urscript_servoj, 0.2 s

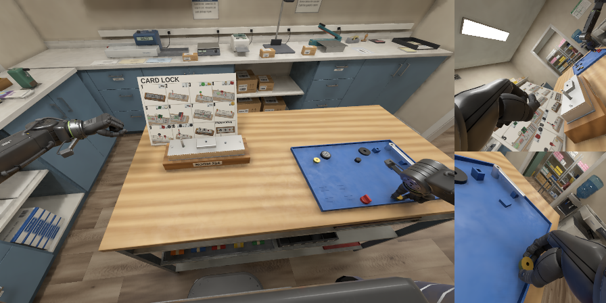R joints 99 98 -124 96 45 -67 102, 338 -643 21, 0 0 -100, 8 -100 0, 19, tips 13 23 104, 20 54 106, 5 54 105, -8 33 51, -17 33 46. L joints 78 59 -93 56 -3 69 76, 597 319 171, 29 -62 -73, -24 69 -68, 0, tips 29 -54 85, 17 -35 54, 4 -34 54, -8 -32 49, -19 -32 46. Torso joints 783. Base. Head -5 48. Camera 132 -7 551, 67 -6 -74, -9 -100 0
servoj([1.7195, 1.7115, -2.1622, 1.6821, 0.7918, -1.1738, 1.7775]) # right
rq_move(196) # right
set_thumb([0.013, 0.023, 0.104]) # right
set_index([0.020, 0.054, 0.106]) # right
set_middle([0.005, 0.054, 0.105]) # right
set_ring([-0.008, 0.033, 0.051]) # right
set_little([-0.017, 0.033, 0.046]) # right
servoj([1.3677, 1.0224, -1.6178, 0.9752, -0.0580, 1.1967, 1.3225]) # left
rq_move(255) # left
set_thumb([0.029, -0.054, 0.085]) # left
set_index([0.017, -0.035, 0.054]) # left
set_middle([0.004, -0.034, 0.054]) # left
set_ring([-0.008, -0.032, 0.049]) # left
set_little([-0.019, -0.032, 0.046]) # left
set_torso([0.783])
set_base([0.000, 0.000, 0.0000])
set_head([-0.0859, 0.8377])

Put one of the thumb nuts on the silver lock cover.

rq_move(242) # right
set_thumb([0.014, 0.036, 0.101]) # right
set_index([0.019, 0.046, 0.103]) # right
set_middle([0.005, 0.048, 0.103]) # right
set_ring([-0.008, 0.033, 0.049]) # right
set_little([-0.017, 0.033, 0.045]) # right
set_thumb([0.029, -0.055, 0.085]) # left
set_index([0.017, -0.035, 0.053]) # left
set_ring([-0.008, -0.032, 0.050]) # left
set_little([-0.018, -0.031, 0.046]) # left
set_base([0.000, 0.000, -0.0001])
